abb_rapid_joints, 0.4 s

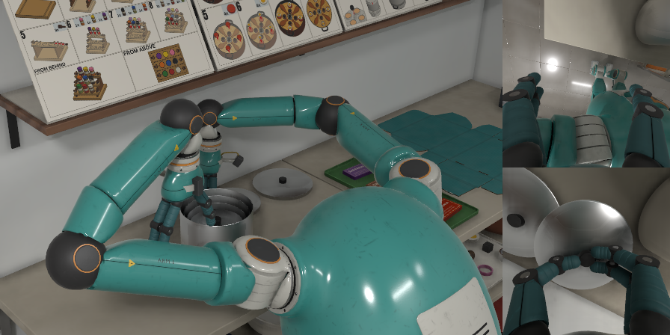R joints 119 47 -80 73 -78 88 97, 598 -91 73, -6 6 -100, -70 70 8, 12, tips 0 -16 129, 12 14 131, -12 12 131. L joints 134 102 -45 135 -34 112 -1, 245 264 296, 0 0 -100, 17 -99 0, 126, tips 0 75 145, 12 -74 147, -12 -74 147. Torso joints 354. Base. Camera -753 1033 1110, 64 -60 -47, -68 -73 1
T_ROB_R: MoveAbsJ [119.0,47.1,-79.6,72.8,-78.4,88.3,96.6], vmax, fine, tool0;
T_ROB_R: g_MoveTo 11.8;
T_ROB_R: Set_thumb [0.0,-16.0,128.9];
T_ROB_R: Set_index [11.5,14.0,131.4];
T_ROB_R: Set_middle [-11.5,11.9,130.9];
T_ROB_L: MoveAbsJ [134.2,101.8,-44.6,134.8,-33.7,112.5,-0.5], vmax, fine, tool0;
T_ROB_L: g_MoveTo 126.1;
T_ROB_L: Set_thumb [0.0,75.1,145.4];
T_ROB_L: Set_index [11.5,-74.1,146.5];
T_ROB_L: Set_middle [-11.5,-74.1,146.5];
Set_torso [354.3];
Set_base [0.0,0.0,0.0];

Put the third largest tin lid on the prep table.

T_ROB_R: MoveAbsJ [118.9,32.9,-80.5,49.0,-80.0,87.8,86.6], vmax, fine, tool0;
T_ROB_R: g_MoveTo 0.0;
T_ROB_R: Set_thumb [0.0,-1.0,119.9];
T_ROB_R: Set_index [11.5,-1.5,122.3];
T_ROB_R: Set_middle [-11.5,-1.6,122.1];
T_ROB_L: MoveAbsJ [134.2,101.7,-44.6,134.8,-33.6,112.4,-0.4], vmax, fine, tool0;
Set_base [0.1,0.0,0.0];
